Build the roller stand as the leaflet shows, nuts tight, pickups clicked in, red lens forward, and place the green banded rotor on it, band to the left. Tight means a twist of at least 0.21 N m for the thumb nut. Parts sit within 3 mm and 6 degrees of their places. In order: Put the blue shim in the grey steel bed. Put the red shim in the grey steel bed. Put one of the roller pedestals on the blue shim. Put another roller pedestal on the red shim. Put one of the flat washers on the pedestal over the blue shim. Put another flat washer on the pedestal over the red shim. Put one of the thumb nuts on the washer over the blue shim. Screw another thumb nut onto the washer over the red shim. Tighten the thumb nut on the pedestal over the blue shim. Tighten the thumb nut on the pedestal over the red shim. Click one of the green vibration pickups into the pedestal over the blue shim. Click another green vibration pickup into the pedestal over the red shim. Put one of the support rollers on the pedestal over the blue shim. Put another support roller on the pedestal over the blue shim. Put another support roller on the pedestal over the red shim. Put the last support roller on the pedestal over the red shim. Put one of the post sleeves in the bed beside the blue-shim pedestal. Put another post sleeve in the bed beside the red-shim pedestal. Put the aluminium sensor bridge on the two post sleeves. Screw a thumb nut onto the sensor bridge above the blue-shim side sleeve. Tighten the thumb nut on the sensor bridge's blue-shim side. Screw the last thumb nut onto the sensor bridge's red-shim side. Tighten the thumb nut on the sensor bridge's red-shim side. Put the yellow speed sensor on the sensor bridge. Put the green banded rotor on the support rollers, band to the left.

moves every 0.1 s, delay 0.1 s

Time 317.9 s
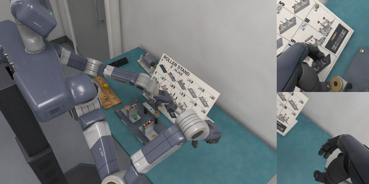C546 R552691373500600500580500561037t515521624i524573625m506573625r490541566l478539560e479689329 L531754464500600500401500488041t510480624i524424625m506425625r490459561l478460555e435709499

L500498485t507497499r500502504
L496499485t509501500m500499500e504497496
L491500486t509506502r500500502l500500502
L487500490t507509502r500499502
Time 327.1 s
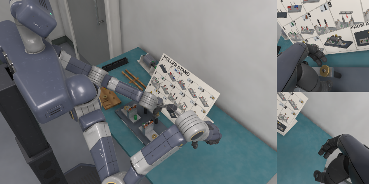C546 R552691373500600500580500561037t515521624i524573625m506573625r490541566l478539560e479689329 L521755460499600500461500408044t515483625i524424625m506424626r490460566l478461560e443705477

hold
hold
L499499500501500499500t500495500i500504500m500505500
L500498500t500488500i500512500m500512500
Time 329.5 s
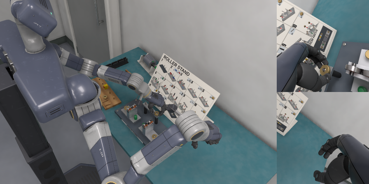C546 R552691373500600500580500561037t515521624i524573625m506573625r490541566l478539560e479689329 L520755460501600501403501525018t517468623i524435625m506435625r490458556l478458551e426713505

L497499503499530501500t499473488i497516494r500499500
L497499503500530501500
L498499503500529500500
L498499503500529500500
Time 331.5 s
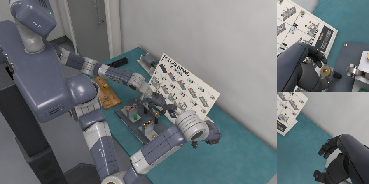C546 R552691373500600500580500561037t515521624i524573625m506573625r490541566l478539560e479689329 L521755460500600499402500481033t516478624i524429625m506430625r490459561l478460556e429713502

L498500500501452500500r500500504l500500503
L499500500501452500500r500500502l500500502
L498500500501461500500r500500502
L497499500501480500500r500500502
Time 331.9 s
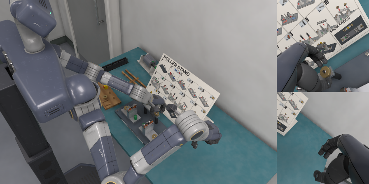C546 R552691373500600500580500561037t515521624i524573625m506573625r490541566l478539560e479689329 L521755460501600500428501430033t515477624i524429625m506430625r490459564l478460558e437710489

Ll501500501
L498500501500499501500r500501501
hold
L498500500500500500500
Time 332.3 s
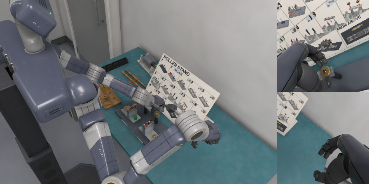C546 R552691373500600500580500561037t515521624i524573625m506573625r490541566l478539560e479689329 L521755460500600500432500427033t515477624i524429625m506430625r490460566l479460559e438709487

L498500499t500494500i500504500m500504500l500501500
Lt500491500
L498499499t500497500i500504500m500504500
Lt500502500i500504500m500504500
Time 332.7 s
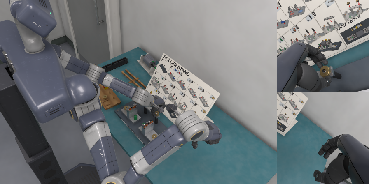C546 R552691373500600500580500561037t515521624i524573625m506573625r490541566l478539560e479689329 L521755459500600500432501427024t515473624i524433625m506433625r490460566l479461559e438709487

L497500500t500503500i500504500m500502500
L496500498t500501500i500499500m500501500
L495500496500505501500t501484496i499505498m500507497r500500499l500499499
L495500497500516501500t503468488i498514495m499515493r500500497l501499498
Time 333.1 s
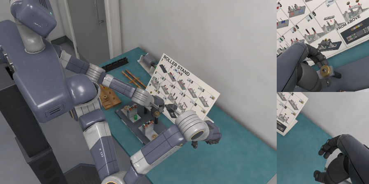C546 R552691373500600500580500561037t515521624i524573625m506573625r490541566l478539560e479689329 L520755459500600501428500431020t515469623i524434625m507433626r490460565l478461559e438710488

L495500499499525500500t505459480i497522492m499523489l501500497e487507522
L495499500499529500500t504463481i497523491r500500497l501500497e486506524
L496499500500529500500r500500497e486505521
L496499499500529500500t499464481i496524491r500500497l500500498e487503519
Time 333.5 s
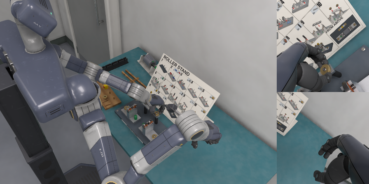C546 R552691373500600500580500561037t515521624i524573625m506573625r490541566l478539560e479689329 L520755460500600501406500465018t523467623i525434625m508435625r490460561l479461555e432713497

L496499498499530500500t497464481r500500497l500500498
L496499499499530500500t495466483i495523492m497520491l500499498
L496499499500529500500t493467484i496522492m497519491r500499497l500499498
L496499499500529500500t492469485i496521492m498518492l500499498
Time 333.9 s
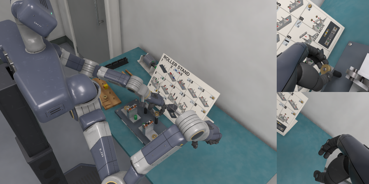C546 R552691373500600500580500561037t515521624i524573625m506573625r490541566l478539560e479689329 L520755460500600501400500501016t523466623i525434625m505436625r490460558l479460553e427713504

L497499500499530500500t492472487i496521492m501516493l500499498
L497499500499530500500t491475489i496520493m502514494r500499499
L497499500499530500500t489477490m502513495l500499499
L497499499500530501500t488477490i497520493m501512495r500499499
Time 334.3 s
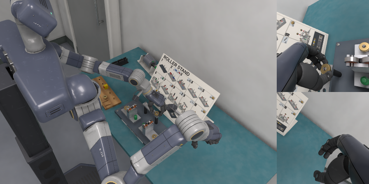C546 R552691373500600500580500561037t515521624i524573625m506573625r490541566l478539560e479689329 L520755461500600500412500547016t523466623i524432626m505438625r490458557l478458551e427710509

L497499499500524500500t487478490m501510495r499499499e510488505
L496499498499514500500t486478490i498520493r499498499
Lm502509496
Lt486475488i498522492m502510495
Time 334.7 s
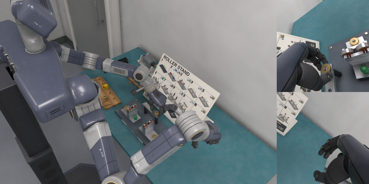C546 R552691373500600500580500561037t515521624i524573625m506573625r490541566l478539560e479689329 L520755461500600500420500560016t522467623i525432626m505438624r490457556l478458551e429707511

Lt486474488m501511495
L496499497500500500500t491485495i498512497m501506498
L498499496500498500500t499498500i499501500m500501500
L499499495500489501500t500501500i499498500m500499500e500505492
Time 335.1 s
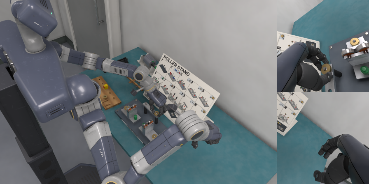C546 R552691373500600500580500561037t515521624i524573625m506573625r490541566l478539560e479689329 L520755461500600500417500556019t523469624i525432626m505438625r490457556l478458551e429707510

L498500495500474501500t500502500i500497500m500497500e495514486
L498500496500461500500t500502499i500496500m500496500
L499499497500454499500t499505500i500496500m500494500r500501502l500501501
L499499498500451499500t496506500i499499500m501494500r500502504l500502504
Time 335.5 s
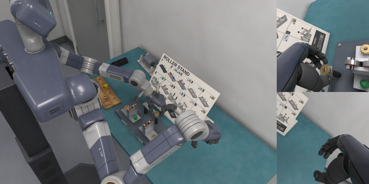C546 R552691373500600500580500561037t515521624i524573625m506573625r490541566l478539560e479689329 L520755460500600500400500501028t522473623i525428626m505432625r490458557l478459551e427713504

L499499500501449500500t494505501i499501500r501503505l501503504
L499499501501447500500t495503501r500501506l501501505e524493467
L500498500501461499500r500500504
L500498500501482499500t498500500m501500500r500499503l501500503
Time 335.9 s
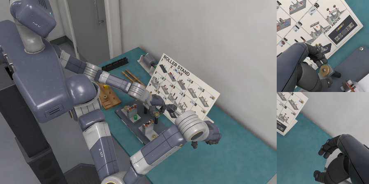C546 R552691373500600500580500561037t515521624i524573625m506573625r490541566l478539560e479689329 L521755459500600500418500442033t516477624i524429626m506429625r490459563l478461557e434712492

L498499501t499500500r500500502l500500502
Lr500500502l500500502
hold
Lr500501501
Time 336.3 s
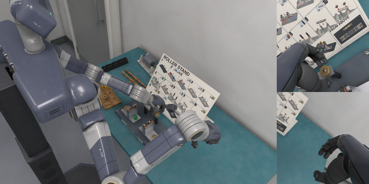C546 R552691373500600500580500561037t515521624i524573625m506573625r490541566l478539560e479689329 L520755460500600500419500441033t515477624i524429626m506429625r490459565l478461559e435712491

Lt500495500i500506500m500504501
hold
L499499501t500495500i500506500m500505500
Lt500496500i500505500m500506500
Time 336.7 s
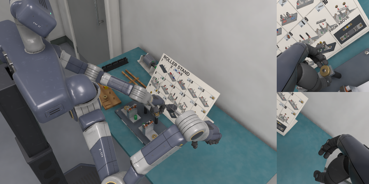C546 R552691373500600500580500561037t515521624i524573625m506573625r490541566l478539560e479689329 L520755460500600500419500441024t515473625i524435626m506434626r490460566l478461559e435712491

Lt500498499i500503499m500502499
L496500499t501480493i498510496m499509496r500500498l501500499
L495500497500503500500t503465485i497518493m499515492r500500497l501500497
L495499498500510500500t505459480i496523491m499520490r500500497
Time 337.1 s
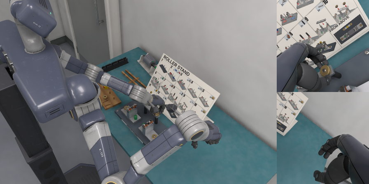C546 R552691373500600500580500561037t515521624i524573625m506573625r490541566l478539560e479689329 L520755459500600501417500444019t515469623i524435625m506435625r490460564l479461557e434712491

L495499499500517500500m499521490r500500497l501500497
L496499500499521500500i496524491r500500497
L496499500499522500500t504464482r500500497l500500498
L497499501500521500500t501468485i496523491m501518491r500500497l500500498
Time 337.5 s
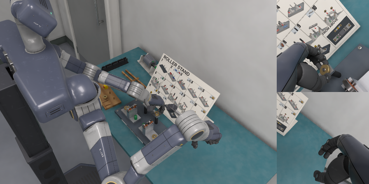C546 R552691373500600500580500561037t515521624i524573625m506573625r490541566l478539560e479689329 L520755460500600500406500467016t519467623i525435626m504436625r490460561l479461555e430715497

L497499500500521500500t498473488i496519493m502515493l500500498
L497499500500522500500t495478491i497517494m502512495r500499498l500499498e495498515
L497499500499522500500t493481493i498516495m502510496r500499498l500499498
L496499499499522500500t490483494i497515496m501508497
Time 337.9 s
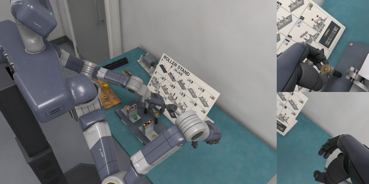C546 R552691373500600500580500561037t515521624i524573625m506573625r490541566l478539560e479689329 L520755461500600500400500501017t523468623i525433626m505439624r490459557l479460552e427714502

L496499498500522500500t488484494i497515495m501506497r500499499l500499499
L497499498500523500500t488485495m501505498
L497499497499523501500i498519494m501504498r499499499l500499499
L496499496499523501500t498483494i498521493m501505498r499499499
